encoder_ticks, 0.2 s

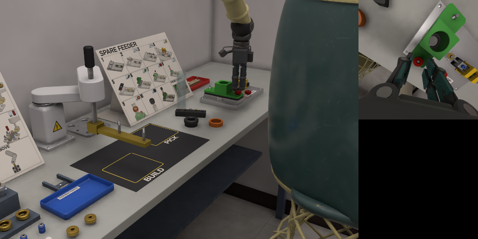R joints 129 -8 -44 125 70 -41 69, 519 -494 948, 0 1 -100, 34 -94 0, 33. Torso joints 684. Base. Camera -132 960 1449, 50 -78 -38, -84 -54 0
3516,1955,1544,3472,2843,1587,2833,33,684,0,0,2048

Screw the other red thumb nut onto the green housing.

3556,1939,1522,3470,2768,1560,2791,33,685,0,0,2048
